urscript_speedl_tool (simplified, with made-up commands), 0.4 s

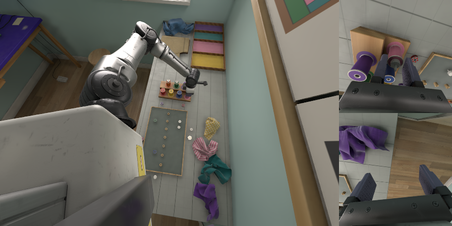R 194 666 -345, 0 100 0, 20 0 -98, 94. L 139 731 445, 0 100 0, -6 0 -100, 34. Head 79 69. Camera 815, 0 93 36, 100 0 0

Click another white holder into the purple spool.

right: speedl(in_tool([0.000, 0.000, 0.000, 0.00, 0.00, 0.00]), a=5)
right: rq_move(0)
left: speedl(in_tool([-0.001, 0.001, -0.031, 0.00, 0.00, -0.01]), a=5)
left: rq_move(163)
set_head([0.00, 0.00])
